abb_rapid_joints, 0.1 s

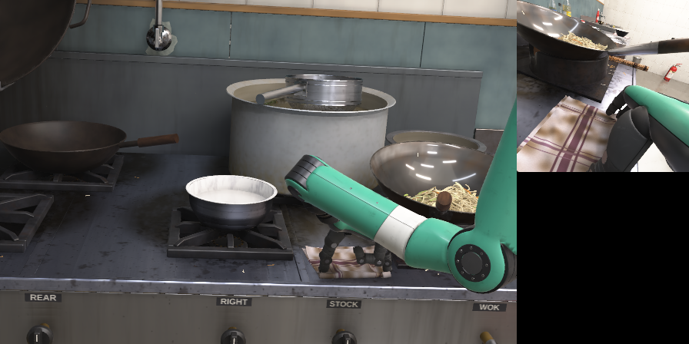R joints 3 5 96 -42 -111 125, 502 -180 819, 21 -23 -95, -70 -72 1, 77, tips 22 -7 152, 22 127 153, 8 54 93. Camera -270 1067 1442, 62 -73 -29, -75 -66 6
MoveAbsJ [3.0,5.2,95.5,-41.8,-110.7,125.4], vmax, fine, tool0;
g_MoveTo 76.7;
Set_thumb [22.0,-6.6,152.3];
Set_index [21.6,126.6,153.4];
Set_middle [8.5,54.4,93.1];

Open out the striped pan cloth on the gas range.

MoveAbsJ [2.6,4.8,95.4,-42.2,-110.6,125.9], vmax, fine, tool0;
g_MoveTo 72.0;
Set_thumb [20.0,-1.6,154.3];
Set_index [21.6,123.6,154.4];
Set_middle [8.4,54.3,92.6];
